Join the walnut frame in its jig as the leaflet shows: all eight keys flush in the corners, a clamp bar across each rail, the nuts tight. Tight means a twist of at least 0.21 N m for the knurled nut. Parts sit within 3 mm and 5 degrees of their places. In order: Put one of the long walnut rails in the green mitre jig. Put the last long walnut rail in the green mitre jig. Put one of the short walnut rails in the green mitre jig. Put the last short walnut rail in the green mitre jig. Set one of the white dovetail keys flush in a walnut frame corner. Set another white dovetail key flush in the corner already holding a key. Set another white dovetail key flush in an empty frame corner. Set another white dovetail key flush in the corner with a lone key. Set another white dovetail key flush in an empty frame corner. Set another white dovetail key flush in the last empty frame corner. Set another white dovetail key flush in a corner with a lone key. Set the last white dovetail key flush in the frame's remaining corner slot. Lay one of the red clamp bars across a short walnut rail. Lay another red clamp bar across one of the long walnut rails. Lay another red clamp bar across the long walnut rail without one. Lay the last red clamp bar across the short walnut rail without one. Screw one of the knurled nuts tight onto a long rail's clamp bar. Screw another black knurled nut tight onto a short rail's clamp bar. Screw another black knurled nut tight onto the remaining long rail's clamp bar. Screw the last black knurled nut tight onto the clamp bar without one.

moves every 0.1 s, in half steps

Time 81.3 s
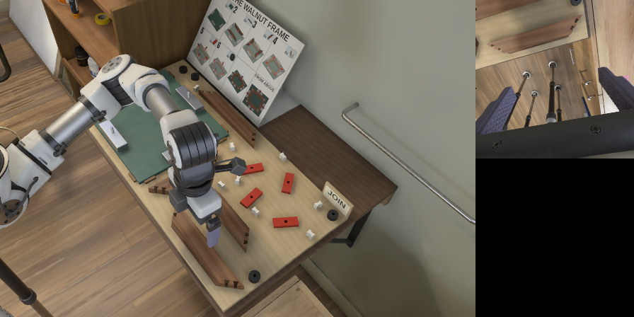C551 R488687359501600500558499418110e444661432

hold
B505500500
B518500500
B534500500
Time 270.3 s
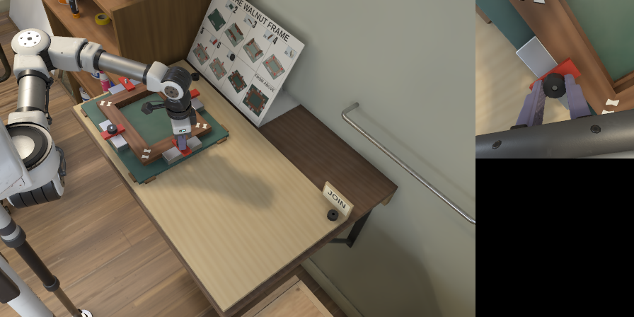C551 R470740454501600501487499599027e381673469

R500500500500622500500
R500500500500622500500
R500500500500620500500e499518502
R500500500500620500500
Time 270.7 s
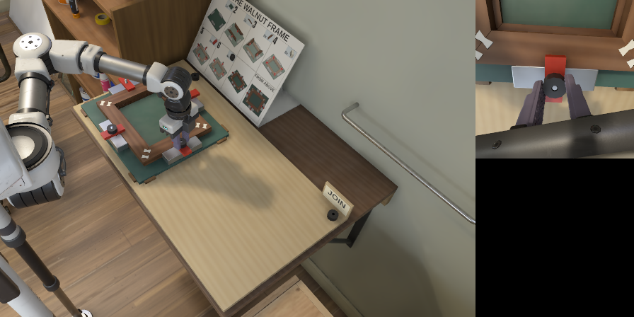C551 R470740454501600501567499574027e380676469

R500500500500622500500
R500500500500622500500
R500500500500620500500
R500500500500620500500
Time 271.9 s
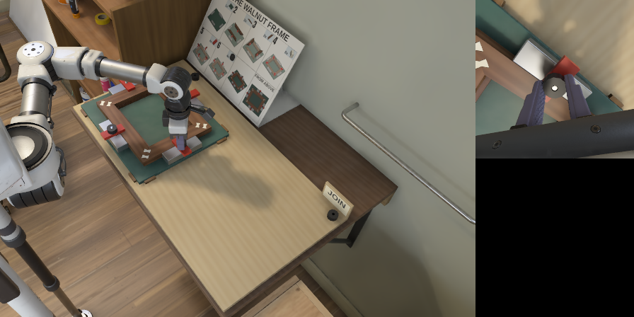C551 R470740454501600501501501400027e380683470

hold
hold
hold
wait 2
R500500500500452500500
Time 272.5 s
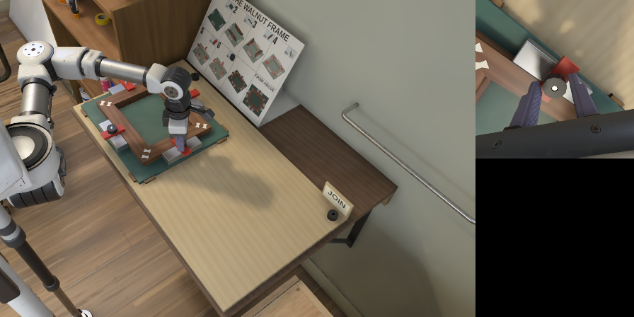C551 R470740454501600501501501400037e380683470

R500500500500404500500
R500500500500382500500
R500500500500380500500e500496500
R500500500500378500500
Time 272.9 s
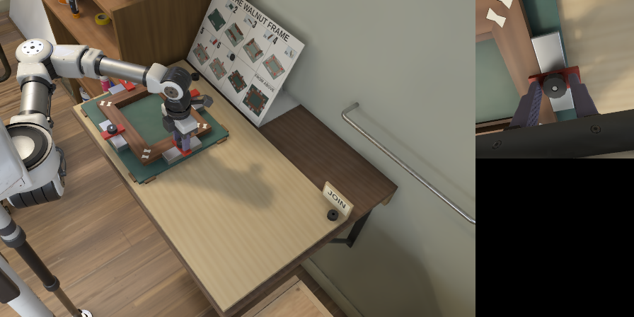C551 R470740454501600501570500428037e380681470

R500500500500378500500
R500500500500380500500
R500500500500380500500
R500500500500380500500e500496500
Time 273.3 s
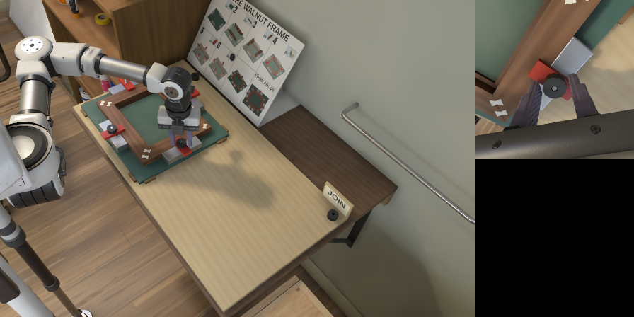C551 R470740454501600501600499507037e381679470

R500500500500380500500
R500500500500378500500
R500500500500378500500
R500500500500380500500
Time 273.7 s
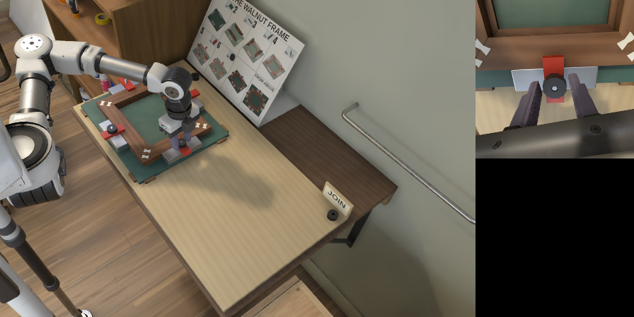C551 R470740454500600501558499581037e381677470

R500500500500380500500
R500500500500380500500
R500500500501378498500
R500500500501378498500e497488497
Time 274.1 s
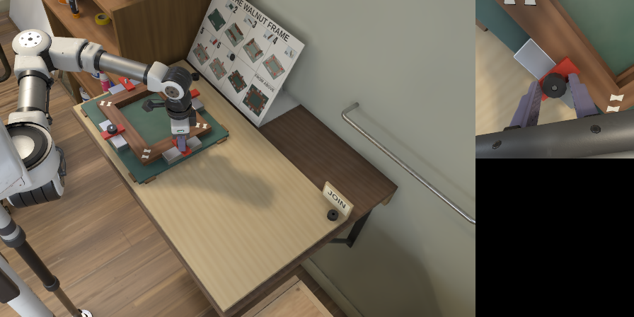C551 R470740454501600501475500597037e381673469

R500500500500380500500
R500500500500380500500
R500500500500380500500
R500500500500380500500e501486498
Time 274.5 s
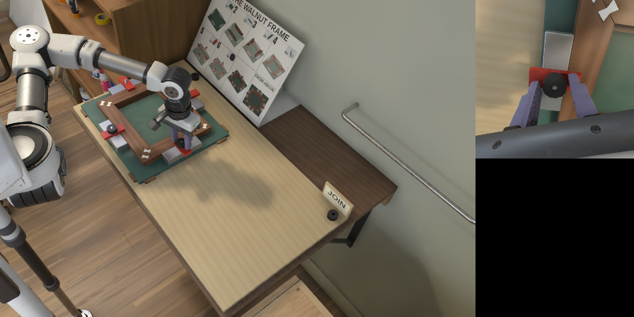C551 R470740454501600501410501544037e381670468

R500500500500380500500
R500500500500378500500
R500500500500386500463
R500498500500428500500
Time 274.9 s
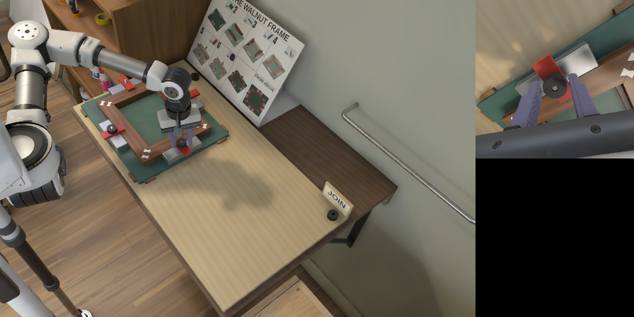C551 R470740454501600501408501460037e381666468

R500500500500472500500
hold
hold
hold
